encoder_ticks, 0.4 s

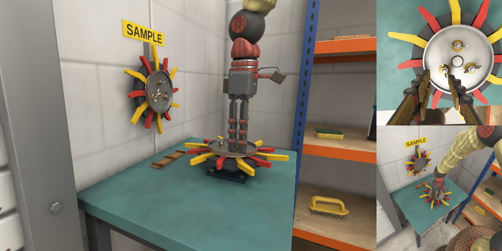R joints 17 16 40 97 0 27 -11, 507 -148 107, 0 0 -100, -11 -99 0, 35. Torso joints 317. Base. Camera 430 372 260, 39 -90 -21, -92 -39 0
2245,2229,2501,3153,2046,2352,1922,35,317,0,0,2048

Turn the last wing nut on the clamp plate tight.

2257,2250,2491,3126,2048,2369,1908,26,317,0,0,2048
